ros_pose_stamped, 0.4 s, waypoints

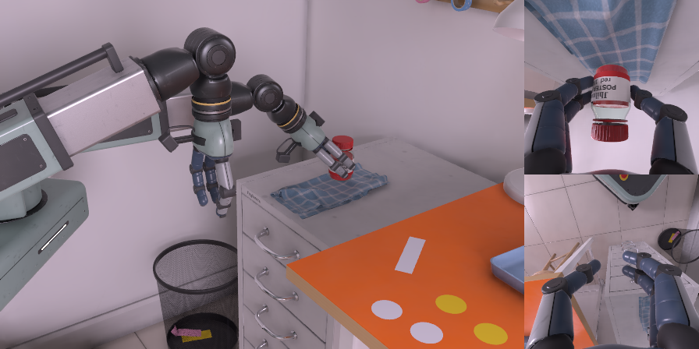R 452 150 801, 0 0 -100, -63 78 -1, 30, tips 0 -24 145, 12 23 146, -12 23 147. L 625 510 724, 61 36 -71, -51 86 0, 44, tips 0 31 145, 12 -31 146, -12 -30 146. Camera 700 -689 1271, -18 88 -44, 98 20 0
right_pose: {position: {x: 0.4520, y: 0.1495, z: 0.8011}, orientation: {x: -0.333, y: 0.943, z: -0.002, w: 0.001}}
right_gripper: {position: 0.0297}
right_thumb: {thumb_x: 0.0000, thumb_y: -0.0240, thumb_z: 0.1453}
right_index: {index_x: 0.0115, index_y: 0.0230, index_z: 0.1464}
right_middle: {middle_x: -0.0115, middle_y: 0.0226, middle_z: 0.1468}
left_pose: {position: {x: 0.6250, y: 0.5095, z: 0.7239}, orientation: {x: -0.242, y: 0.893, z: 0.100, w: 0.367}}
left_gripper: {position: 0.0441}
left_thumb: {thumb_x: 0.0000, thumb_y: 0.0309, thumb_z: 0.1452}
left_index: {index_x: 0.0115, index_y: -0.0306, index_z: 0.1462}
left_middle: {middle_x: -0.0115, middle_y: -0.0300, middle_z: 0.1463}

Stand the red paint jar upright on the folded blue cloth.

right_pose: {position: {x: 0.4520, y: 0.1496, z: 0.8012}, orientation: {x: -0.333, y: 0.943, z: -0.002, w: 0.001}}
right_gripper: {position: 0.0302}
right_thumb: {thumb_x: 0.0000, thumb_y: -0.0232, thumb_z: 0.1452}
right_index: {index_x: 0.0115, index_y: 0.0227, index_z: 0.1463}
right_middle: {middle_x: -0.0115, middle_y: 0.0223, middle_z: 0.1467}
left_pose: {position: {x: 0.6255, y: 0.5089, z: 0.7027}, orientation: {x: -0.242, y: 0.893, z: 0.100, w: 0.367}}
left_gripper: {position: 0.0289}
left_thumb: {thumb_x: 0.0000, thumb_y: 0.0109, thumb_z: 0.1392}
left_index: {index_x: 0.0115, index_y: -0.0145, index_z: 0.1422}
left_middle: {middle_x: -0.0115, middle_y: -0.0144, middle_z: 0.1423}
